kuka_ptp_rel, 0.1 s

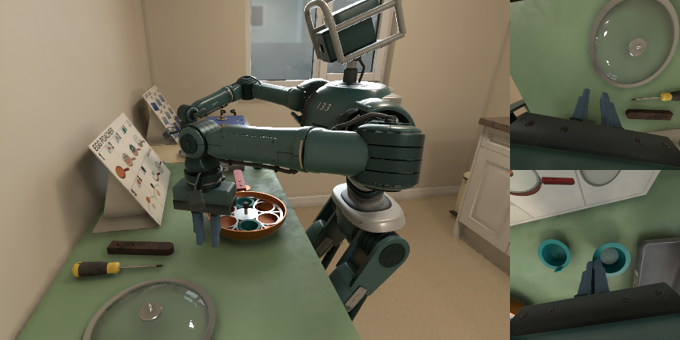R joints 100 48 -110 90 -83 77 -144, 505 -273 65, 0 0 -100, 7 -100 0, 2. L joints 119 63 -117 104 -78 86 -73, 441 329 147, 0 0 -100, 93 -36 0, 21. Torso joints 379. Base. Camera 420 859 514, -13 -91 -38, -99 14 0

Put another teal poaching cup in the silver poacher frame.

R: PTP_REL {A1 1.18, A2 -0.08, A3 -0.73, A4 0.06, A5 0.79, A6 0.16, A7 -0.12}
R: GRIP(0.0)
